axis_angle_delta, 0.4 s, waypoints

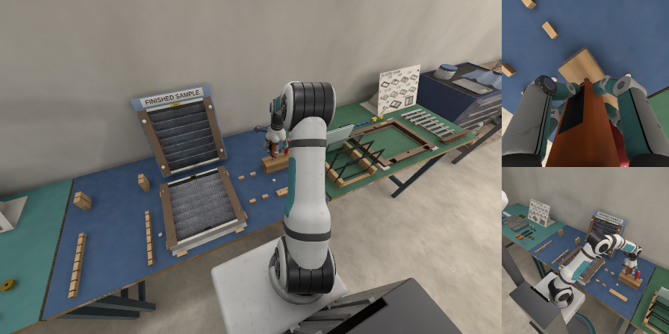R 608 -238 152, 0 0 -100, 0 -100 0, 42, tips 0 -26 145, 27 -8 146, 17 26 145, -17 26 145, -25 -7 146. Base. Camera 14 154 846, 59 -26 -77, -40 -92 0

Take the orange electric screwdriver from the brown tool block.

position: 0.1 0.1 2.6; gripper: 2.7; thumb: 0.0 2.3 -1.4; index: -3.3 1.1 -2.2; middle: -1.8 -2.6 -1.8; ring: 1.7 -2.8 -1.8; little: 3.4 1.0 -2.4
base: 0.0 0.0 0.0
